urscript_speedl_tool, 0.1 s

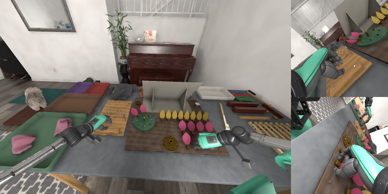R 317 563 275, 1 97 26, -100 0 4, 18, tips 15 23 124, 16 70 125, 7 43 74, -10 40 66, -21 39 60. L -227 511 386, 14 91 40, -31 42 -85, 15, tips 15 -31 125, 21 -62 126, 4 -62 126, -12 -62 122, -28 -65 109. Base. Camera 591, 1 60 80, 100 -2 0

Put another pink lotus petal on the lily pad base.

speedl(in_tool([0.000, 0.000, 0.000, 0.00, 0.00, 0.00]), a=5) # right
rq_move(224) # right
set_thumb([0.000, 0.000, 0.000]) # right
set_index([0.000, 0.000, 0.000]) # right
set_middle([0.000, 0.000, 0.000]) # right
set_ring([0.000, 0.000, 0.000]) # right
set_little([0.000, 0.000, 0.000]) # right
speedl(in_tool([0.000, 0.000, 0.000, 0.00, 0.00, 0.00]), a=5) # left
rq_move(214) # left
set_thumb([0.000, 0.000, 0.000]) # left
set_index([0.000, 0.000, 0.000]) # left
set_middle([0.000, 0.000, 0.000]) # left
set_ring([0.000, 0.000, 0.000]) # left
set_little([0.000, 0.000, 0.000]) # left
set_base([0.000, 0.000, 0.00])
